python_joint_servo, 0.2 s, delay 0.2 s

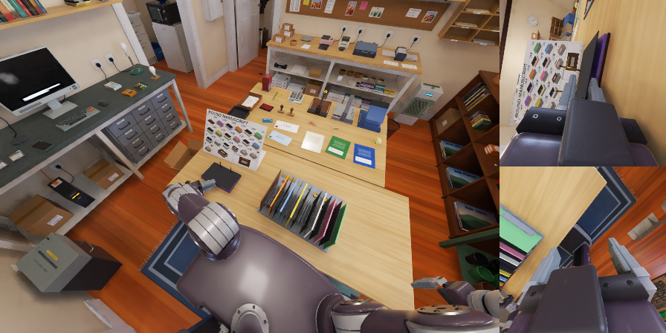R joints 50 14 13 125 0 28 -16, 255 -418 307, 1 -1 -100, -56 -83 0, 94. L joints 82 112 9 32 -111 -90 -58, 315 506 39, 88 -45 -16, -19 -3 -98, 27. Torso joints 901. Base. Head 33 54. Camera 3 41 914, 50 32 -81, 54 -84 0
right.servo_j([0.870, 0.237, 0.225, 2.184, 0.005, 0.484, -0.281])
right.gripper.move(0.094)
left.servo_j([1.432, 1.954, 0.155, 0.558, -1.938, -1.578, -1.006])
left.gripper.move(0.027)
torso.move(0.901)
base.move(0.000, 0.000, 0.000)
head.move(0.573, 0.937)

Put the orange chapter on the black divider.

left.servo_j([1.480, 1.896, 0.195, 0.609, -1.983, -1.597, -1.029])
left.gripper.move(0.030)
